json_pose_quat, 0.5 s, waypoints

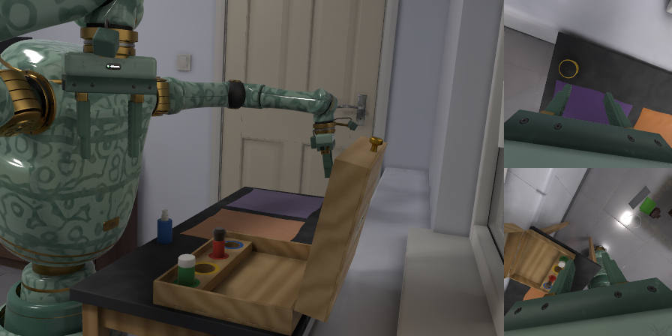R 448 -383 288, -1 0 -100, -67 -74 1, 50. L 567 530 109, 18 2 -98, 12 -99 0, 60. Base. Camera 839 -900 394, -34 92 -19, 93 35 5
{"right": {"position": [0.448, -0.383, 0.288], "rotation": [0.002, 0.933, -0.361, -0.004], "gripper": 0.050}, "left": {"position": [0.567, 0.530, 0.109], "rotation": [0.004, -0.994, -0.061, -0.090], "gripper": 0.060}, "base": [0.000, 0.000, 0.000]}

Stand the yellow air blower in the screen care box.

{"right": {"rotation": [0.002, 0.933, -0.361, -0.005]}, "left": {"position": [0.576, 0.580, 0.107], "rotation": [0.010, -0.992, -0.083, -0.090]}, "base": [0.000, 0.000, -0.001]}
